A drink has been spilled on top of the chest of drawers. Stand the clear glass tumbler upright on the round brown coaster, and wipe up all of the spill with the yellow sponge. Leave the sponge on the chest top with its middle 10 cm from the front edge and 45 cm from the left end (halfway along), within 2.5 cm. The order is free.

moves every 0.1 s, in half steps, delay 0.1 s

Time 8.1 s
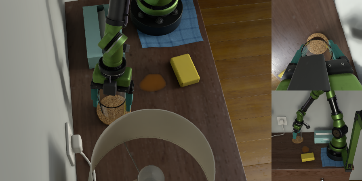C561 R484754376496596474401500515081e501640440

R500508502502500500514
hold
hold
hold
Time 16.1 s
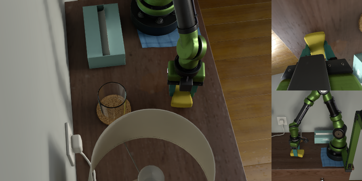C561 R534759388500600500400500504047e513641434

R537512456
R530520465
R516524480
R505518493
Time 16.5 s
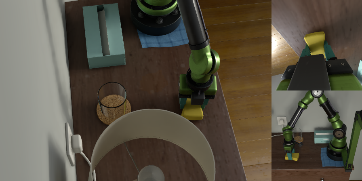C561 R541763380500600500400500504047e515647423

R502506498
hold
hold
R500500500500500500521
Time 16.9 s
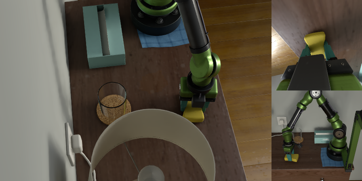C561 R541764380500600500400500504047e515647423

hold
hold
hold
hold
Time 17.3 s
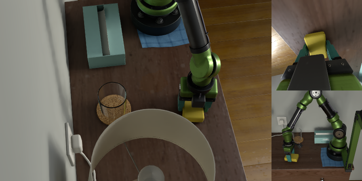C561 R541764380500600500400500504068e515647423

hold
R500498500500500500526
R500484500
R500466500
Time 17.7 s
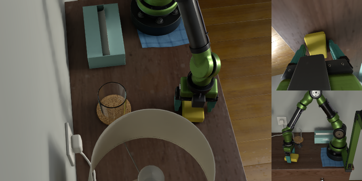C561 R541763380500600500400500504090e515647423

R500444500
R502426500
R500420500
R500426500
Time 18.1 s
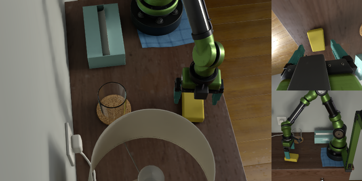C561 R541748380500600500400500504094e514641434

R500444500
R500462500
R500482498
hold
